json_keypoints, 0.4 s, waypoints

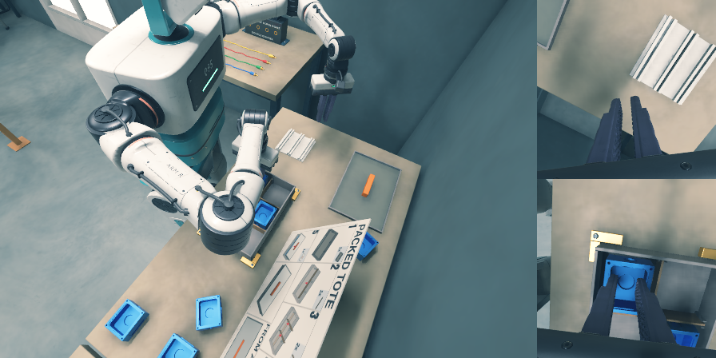R 293 -79 922, 0 0 -100, 96 -26 0, 25. L 462 215 983, 0 0 -100, -92 -39 0, 13. Base. Camera 428 -531 1629, -11 55 -83, 97 26 4
{"right": {"points": [293.1, -78.8, 1041.5, 271.5, -72.7, 921.5, 314.9, -84.6, 921.5]}, "left": {"points": [461.4, 215.3, 1103.2, 446.3, 208.4, 983.2, 476.8, 221.3, 983.2]}, "base": [0.0, 0.0, 0.000]}

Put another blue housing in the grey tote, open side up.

{"right": {"points": [293.0, -78.9, 1038.5, 276.3, -74.1, 918.5, 310.0, -83.3, 918.5]}, "left": {"points": [461.1, 215.4, 1103.3, 445.9, 208.4, 983.3, 476.6, 221.4, 983.3]}}
